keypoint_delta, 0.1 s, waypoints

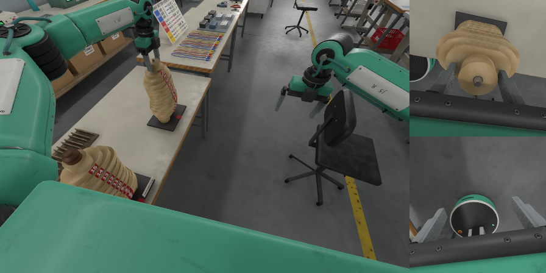R 326 404 421, -1 100 0, 95 0 -30, 110. L -232 379 698, -1 100 -1, 28 1 96, 69. Base. Camera 1458, 0 80 60, 100 0 0

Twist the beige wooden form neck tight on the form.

R499500501501500497502499498 L500500499477499505524501498 B500500499
